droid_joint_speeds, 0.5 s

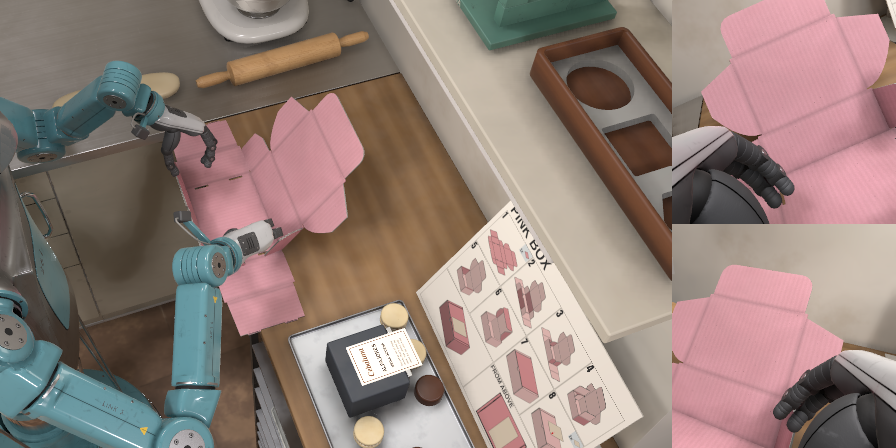R joints 49 35 -57 120 32 -66 82, 472 -28 1037, 4 57 -82, 100 0 4, 50, tips 15 14 125, 21 79 125, 4 79 125. L joints 23 20 -14 132 26 -106 46, 425 167 1027, -6 -32 -95, -99 -13 11, 49, tips 15 -15 124, 21 -79 125, 4 -79 126. Torso joints 380. Base. Camera 242 -851 2353, 25 50 -83, 93 -37 6

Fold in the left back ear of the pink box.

[0.31, -0.47, -0.22, -0.24, -0.10, -0.61, -0.02, 0.48, 0.000, 0.000, 0.000, 0.000, 0.000, 0.000, 0.000, 0.000, 0.000, -0.13, 0.06, 0.72, -0.43, 0.58, 0.26, -0.13, 0.48, 0.000, 0.000, 0.000, 0.000, 0.000, 0.000, 0.000, 0.000, 0.000, 0.000, 0.000, 0.000, 0.000]
